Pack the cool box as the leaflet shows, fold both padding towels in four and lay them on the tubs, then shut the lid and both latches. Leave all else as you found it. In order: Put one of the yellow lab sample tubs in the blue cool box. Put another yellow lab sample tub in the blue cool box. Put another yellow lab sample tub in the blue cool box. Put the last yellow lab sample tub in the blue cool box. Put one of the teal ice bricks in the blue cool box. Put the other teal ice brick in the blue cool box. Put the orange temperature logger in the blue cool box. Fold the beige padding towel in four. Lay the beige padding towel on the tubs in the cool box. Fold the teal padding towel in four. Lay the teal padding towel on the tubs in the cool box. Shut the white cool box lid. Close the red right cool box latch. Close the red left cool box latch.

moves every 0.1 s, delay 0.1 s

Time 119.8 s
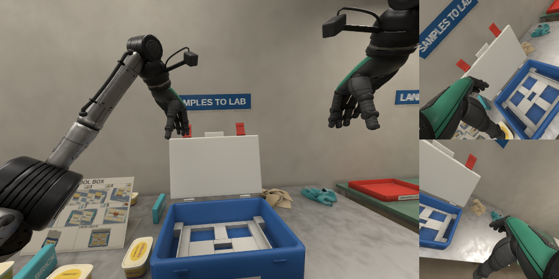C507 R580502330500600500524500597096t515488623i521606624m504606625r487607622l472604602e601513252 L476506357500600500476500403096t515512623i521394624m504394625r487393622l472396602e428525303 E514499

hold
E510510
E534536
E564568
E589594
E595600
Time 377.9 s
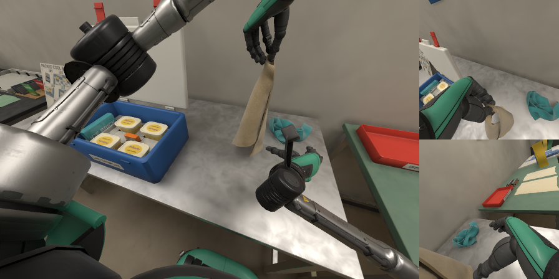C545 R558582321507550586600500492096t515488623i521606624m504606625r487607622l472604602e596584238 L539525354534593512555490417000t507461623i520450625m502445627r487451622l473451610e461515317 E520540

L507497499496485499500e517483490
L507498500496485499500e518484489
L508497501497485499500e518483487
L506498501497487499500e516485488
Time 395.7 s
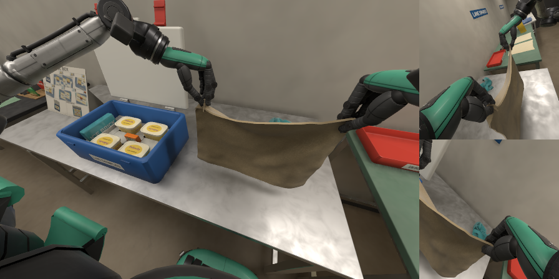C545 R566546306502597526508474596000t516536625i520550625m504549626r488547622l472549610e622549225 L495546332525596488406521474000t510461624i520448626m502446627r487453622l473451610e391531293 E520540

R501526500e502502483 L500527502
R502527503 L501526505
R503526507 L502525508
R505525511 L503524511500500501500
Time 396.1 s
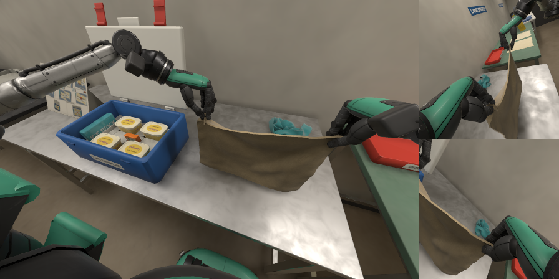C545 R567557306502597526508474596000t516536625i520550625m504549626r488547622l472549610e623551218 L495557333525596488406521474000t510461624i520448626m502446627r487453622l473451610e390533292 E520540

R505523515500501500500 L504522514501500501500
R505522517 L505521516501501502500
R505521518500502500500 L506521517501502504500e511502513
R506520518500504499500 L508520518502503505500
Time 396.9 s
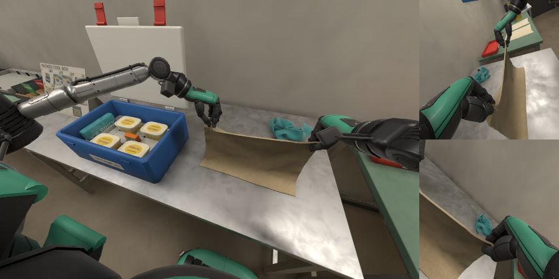C545 R571575320503597525514475596000t516536625i520550625m504549626r488547622l472549610e619560221 L500575346516598490403514479000t510461624i520448626m502446627r487453622l473451610e399537302 E520540

R508515521 L508517519
R508515521 L507517521501500501500
R508516521 L507516522
R508516521 L508516521
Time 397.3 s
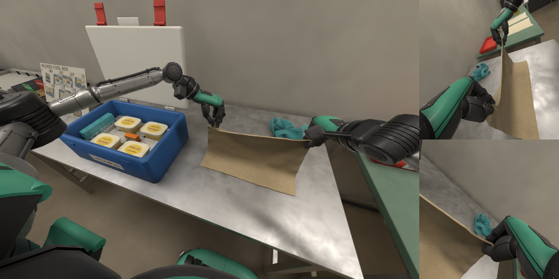C545 R575582328504597525517475595000t516536625i520550625m504549626r488547622l472549610e617563225 L503582354512599491402510482000t510461624i520448626m502446627r487453622l473451610e406540307 E520540

R508516520 L508517520
R508515519e496503509 L507517520e517504509
R507512516 L505514517
R504509512 L504509513
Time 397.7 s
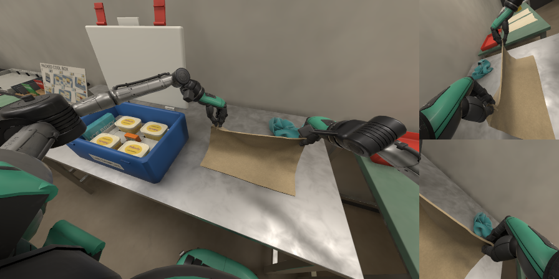C545 R578588337504597525517475595000t516536625i520550625m504549626r488547622l472549610e615566229 L506589363512599491402510482000t510461624i520448626m502446627r487453622l473451610e413542311 E520540

R501505506 L502505506
hold
hold
hold
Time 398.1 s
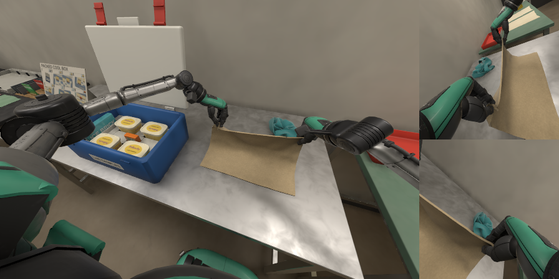C545 R579591340504597525517474595000t516536625i520550625m504549626r488547622l472549610e614567231 L507592366512599491402510482000t510461624i520448626m502446627r487453622l473451610e416543312 E520540

L500499500
hold
hold
L500499500
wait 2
R499501497500501499500 L499500497500501501500
R497503493 L498501492
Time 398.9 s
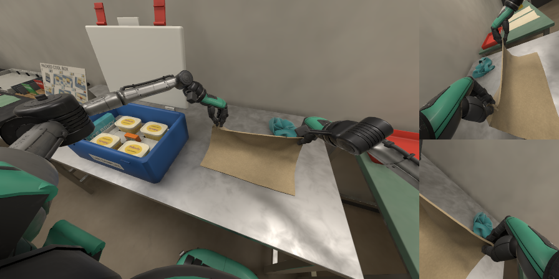C545 R579591340504597525517474595000t516536625i520550625m504549626r488547622l472549610e614567231 L507592366512599491402510482000t510461624i520448626m502446627r487453622l473451610e416543312 E520540

R495505488501502500500 L496503488501502501500
R495506484502502500500 L494505485502502502500
R495506483502502500500 L494506484502503502500
R494507483501502500500 L495507484501503502500
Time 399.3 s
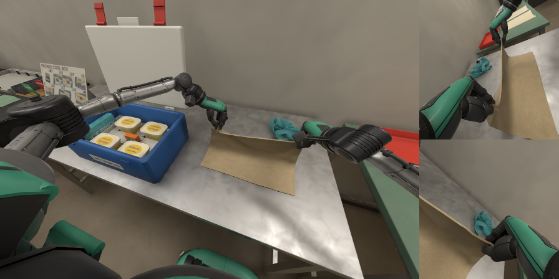C545 R577593336505596527519473594000t516536625i520550625m504549626r488547622l472549610e614568227 L506593362510599492402509484000t510461624i520448626m502446627r487453622l473451610e413543311 E520540

R494509484501503500500 L495508485501503502500
R494510486502502499500 L494509485501503502500
R494510486502502499500 L494509485501503501500
R494509485501502499500 L494509485501503501500
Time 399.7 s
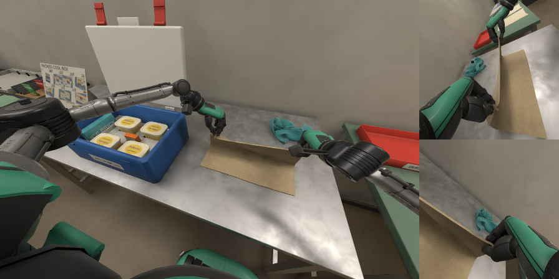C545 R575596330506595529522470593000t516536625i520550625m504549626r488547622l472549610e615569222 L504596356507600494401506488000t510461624i520448626m502447627r487453622l473451610e409544309 E520540

R494510485501502500500 L495509487501503501500
R494512486502502500500 L495511489501503502500
R494513486502502500500 L496512489501503502500
R494512487502502499500 L496513489501503502500
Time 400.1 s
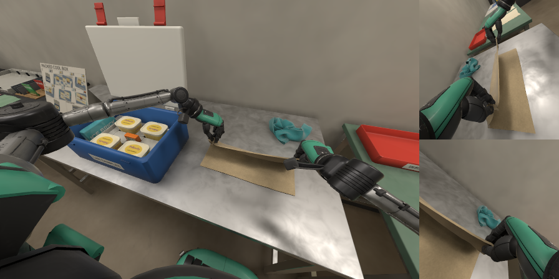C545 R573601324508595531524468592000t516536625i520550625m504549626r488547622l472549610e615571218 L501600351505600495400505492000t510461624i520448626m502447627r487453622l473451610e406544307 E520540

R495513488 L497513488501503501500
R495513488501501499500 L497513488501503501500e496499497
R495514488501502500500 L497514489501503502500
R496514488502502500500 L498515490502503502500
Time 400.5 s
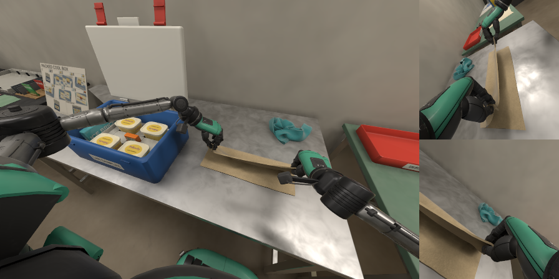C545 R571606319509594533526466590000t516536625i520550625m504549626r488547622l472549610e614572213 L500606346503600497400503497000t510461624i520448626m502447627r487453622l473451610e405545305 E520540

R496514489e499502493 L498516490502503501500
R496513489501501499500e500501494 L497515490501503501500
R497512491501501499500 L497512492501503501500
R498509494501501500500 L498508494501502501500
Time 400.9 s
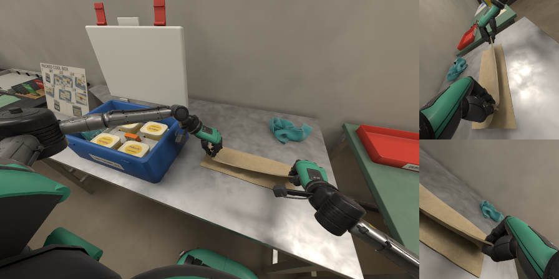C545 R569612314510593535528464589000t516536625i520550625m504549626r488547622l472549610e613573210 L499612342501600499400501501000t510461624i520448626m502447627r487453622l473451610e404546304 E520540

R499505497 L499505497
hold
L500500500
hold
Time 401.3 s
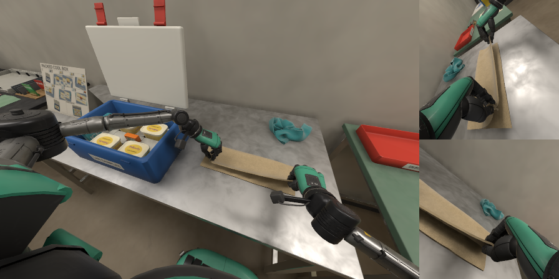C545 R568615312511593536529463588000t516536625i520550625m504549626r488547622l472549610e613574209 L498615341500600500400500503000t510461624i520448626m502447627r487453622l473451610e404547304 E520540

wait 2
R500500500
R500501500 L500501499
R500503499501500499500 L500502498
R500504497 L499505497
R500505497502500499500 L498506497
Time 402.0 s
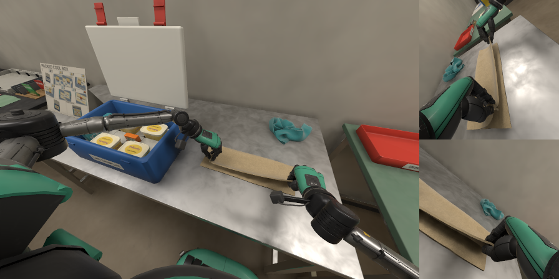C545 R568615312511593536528462588000t516536625i520550625m504549626r488547622l472549610e613574209 L498615340500600500400500503000t510461624i520448626m502447627r487453622l473451610e404547304 E520540

R499506497502500500500 L497507497
R499507498502500499500 L497507497
R499506498503500499500 L498507497
R499507498 L498507496
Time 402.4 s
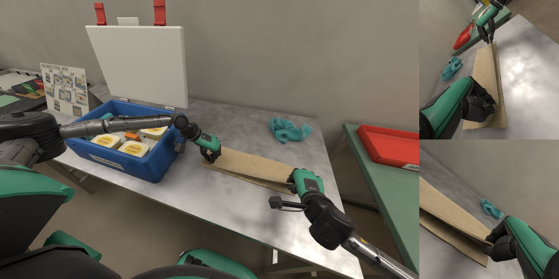C545 R568617312512592538528460587000t516536625i520550625m504549626r488547622l472549610e612575207 L497618339500600500400500503000t510461624i520448626m502447627r487453622l473451610e403548303 E520540

R499507498502500500500 L498506496
R499505498 L499505497
R500502499501500499500
R500501499
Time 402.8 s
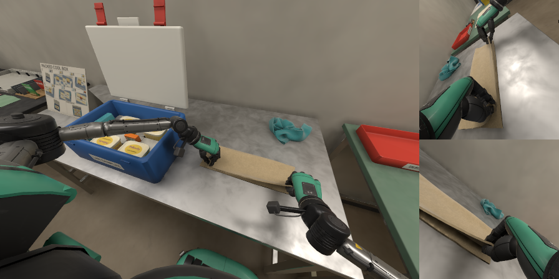C545 R568620311513590541528457586000t516536625i520550625m504549626r488547622l472549610e612576206 L497621338500600500400500503000t510461624i520448626m502447627r487453622l473451610e402548303 E520540

hold
hold
hold
R499498499t501521492i500491496m500496497r500503500l499502500 Lt508475489i500515494m502508495r500498500l499498500
R499498498t500505497i502507502m499510500r499511501l498510501 Lt506493497i501499499m502495498r499489501l497488501
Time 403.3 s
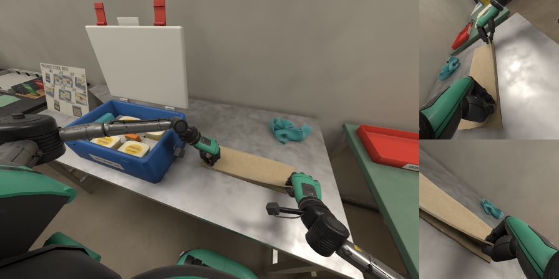C545 R568620311513590541528457586000t516536625i520550625m504549626r488547622l472549610e611576206 L497621338500600500400500503000t510461624i520448626m502447627r487453622l473451610e403549303 E520540

R499498497t499487499i501520501m500520500r499526501l499522501 Lt505515500i500481500m501484499r499479501l498476501
R499497497t499479500i501523500m500522500r499527500l500524500 Lt503523500i499478500m501480499r500476501l500474500
R499497497t499477501i500520499m501515499r501520499 Lt503527501i498477499m501482499r501484500
R499497497t500488500i500512498m500511499l501509499 L500500500t500514500i499487499m500489499r501491499
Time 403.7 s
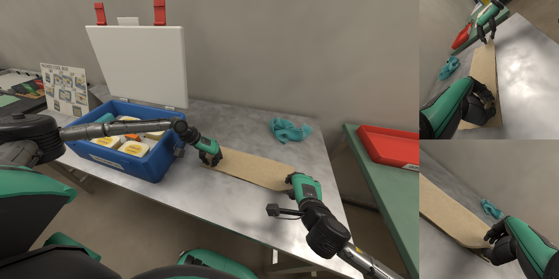C545 R567619310513590541527457586023t515528624i521566627m504566626r486569623l471568611e612576205 L497621337500600500400500503022t515471624i522434626m504433626r486434623l470430611e403549303 E520540

R498496497i500505499l501506499 Lt500504500i499495499r501494499l501496499
R498496497 Lm500499500r500495499
hold
hold
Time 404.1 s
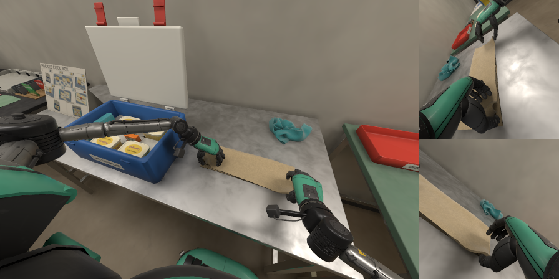C545 R567618308513590541528457586046t515516624i521578625m504577625r488578622l472579609e612575204 L497621338500600500400500503047t515484624i521423625m504422625r488423622l472420609e403549303 E520540

hold
R497498493 L499494500t500505500i500494500m500494500r500494500l500494500
R496496487 L499487500t500511500i500489500m500488500r500489500l501492500
R497487484499499501500 L499479500t500511500i500489500r500489500l501492500
